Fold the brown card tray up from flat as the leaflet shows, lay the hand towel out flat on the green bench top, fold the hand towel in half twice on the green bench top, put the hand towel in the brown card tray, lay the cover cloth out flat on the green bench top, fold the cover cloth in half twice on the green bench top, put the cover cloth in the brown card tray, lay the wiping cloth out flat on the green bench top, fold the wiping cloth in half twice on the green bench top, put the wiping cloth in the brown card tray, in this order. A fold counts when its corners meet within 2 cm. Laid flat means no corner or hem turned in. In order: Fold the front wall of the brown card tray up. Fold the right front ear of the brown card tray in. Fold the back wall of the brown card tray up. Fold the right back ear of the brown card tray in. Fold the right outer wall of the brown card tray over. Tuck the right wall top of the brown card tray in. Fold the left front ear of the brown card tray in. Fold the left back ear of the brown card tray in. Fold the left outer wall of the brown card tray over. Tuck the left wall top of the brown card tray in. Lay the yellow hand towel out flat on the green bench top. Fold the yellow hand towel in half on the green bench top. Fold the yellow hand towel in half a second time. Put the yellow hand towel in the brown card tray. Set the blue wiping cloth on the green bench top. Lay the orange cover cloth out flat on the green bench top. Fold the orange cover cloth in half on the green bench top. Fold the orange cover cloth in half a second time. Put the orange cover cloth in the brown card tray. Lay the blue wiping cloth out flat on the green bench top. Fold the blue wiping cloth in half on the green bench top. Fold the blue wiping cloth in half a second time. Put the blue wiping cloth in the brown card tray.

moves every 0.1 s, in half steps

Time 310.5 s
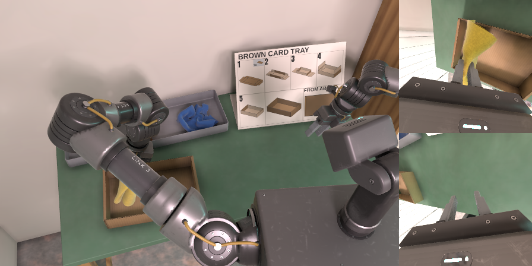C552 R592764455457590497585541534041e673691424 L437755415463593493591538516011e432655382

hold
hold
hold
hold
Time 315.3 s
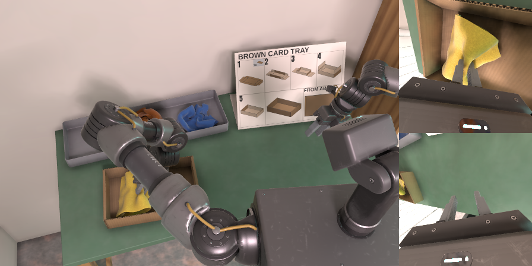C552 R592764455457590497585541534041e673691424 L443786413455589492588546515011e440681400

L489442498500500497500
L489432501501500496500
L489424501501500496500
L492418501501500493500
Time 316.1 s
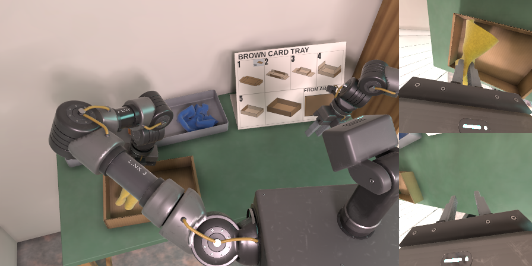C552 R592764455457590497585541534041e673691424 L440758413463593494591537516011e429662383

L493434499501500493500
L497444500501500493500
L500454500500500494500
L502462501501500496500
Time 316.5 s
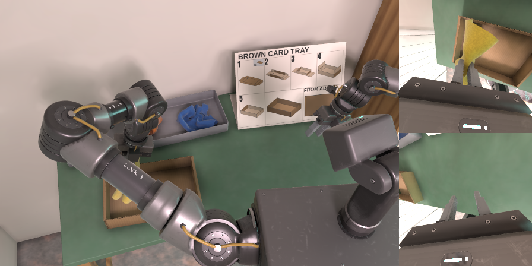C552 R592764455457590497585541534041e673691424 L439745413468594495593533516011e428654376

L503468503501500496500e502480483
L503482500
hold
hold
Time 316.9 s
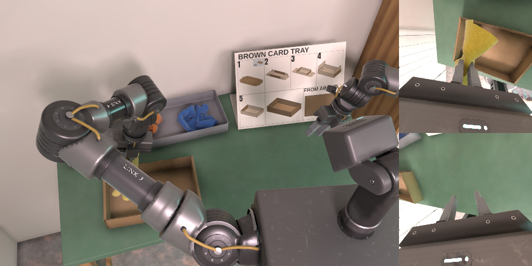C552 R592764455457590497585541534041e673691424 L440741413469595495594532516011e428651373

hold
hold
hold
hold
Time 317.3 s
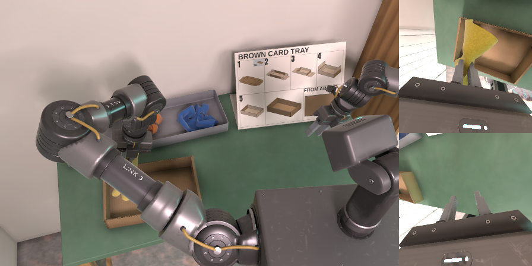C552 R592764455457590497585541534041e673691424 L439742413469595495594532516011e428652374

hold
hold
hold
hold
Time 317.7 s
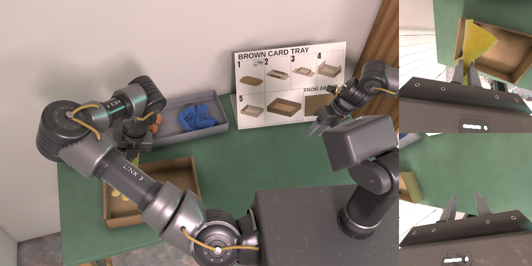C552 R592764455457590497585541534041e673691424 L439742413469595495593532516011e428652374

hold
R506498500499500502500 L512498505
R513496501 L522500508498500499500e520484517
R521494500500500503500 L529500509e527474524
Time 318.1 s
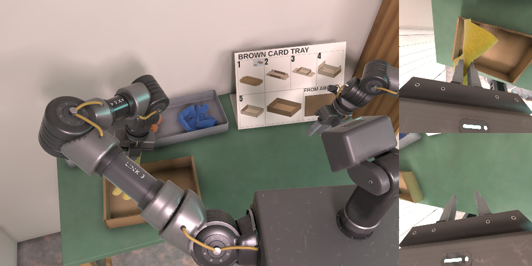C552 R594763455457590497584542534041e674691424 L442742414469595494594532516011e430650375

R527494500499500504500 L532498509
R534492498498500506500 L536498507
R537492497498500506500 L536500507500500497500
R538490499500500506500 L535498509
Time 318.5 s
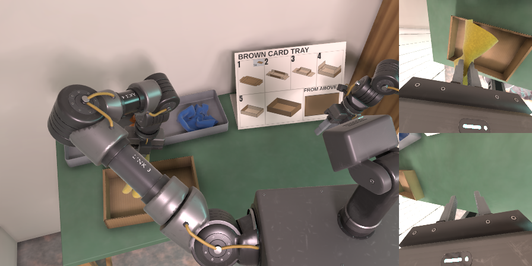C552 R600762455453588496583545533041e680691421 L449742416469595494594531516011e434647380

R538492499500500506500 L538498512
R535492499499500504500 L540500511498498499500
R533494499499500504500 L543500511e533488532
R524494500497500503500 L544500514
